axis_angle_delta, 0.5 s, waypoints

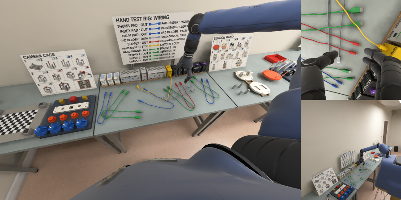R 701 -399 93, 0 0 -100, 95 31 0, 74, tips 0 -49 177, 15 48 178, -15 48 178. Base. Head -12 52. Camera 129 -23 620, 60 -12 -79, -21 -98 0

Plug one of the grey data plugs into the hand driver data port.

position: -0.6 -5.9 -2.2; rotation: -0.01 -0.02 -1.00 12.8; gripper: 8.0; thumb: 0.0 -0.2 0.0; index: 0.0 0.3 0.0; middle: 0.0 0.3 0.0
base: 0.0 0.0 0.0
